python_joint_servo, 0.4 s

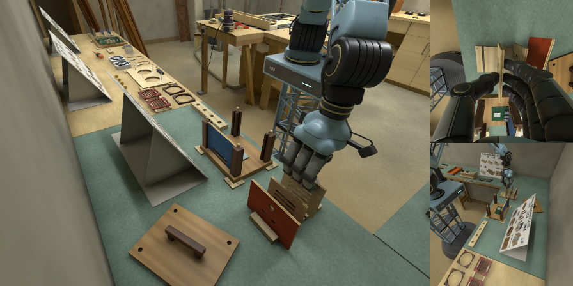R joints -40 33 8 104 -12 41 53, 539 471 143, 9 0 -100, 100 4 9, 1, tips 0 -14 176, 30 9 178, 0 10 178, -30 10 178. Torso joints 545. Base. Camera 949 692 554, -42 -67 -62, -85 52 2
arm.servo_j([-0.692, 0.573, 0.143, 1.813, -0.212, 0.711, 0.931])
arm.gripper.move(0.001)
arm.move_thumb(0.000, -0.014, 0.176)
arm.move_index(0.030, 0.009, 0.178)
arm.move_middle(0.000, 0.010, 0.178)
arm.move_ring(-0.030, 0.010, 0.178)
torso.move(0.545)
base.move(0.000, 0.000, 0.000)

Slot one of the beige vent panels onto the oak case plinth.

arm.servo_j([-0.678, 0.494, 0.159, 1.776, -0.186, 0.826, 0.903])
arm.gripper.move(0.000)
arm.move_thumb(0.000, 0.002, 0.169)
arm.move_index(0.030, 0.001, 0.175)
arm.move_middle(0.000, 0.002, 0.175)
arm.move_ring(-0.030, 0.002, 0.175)
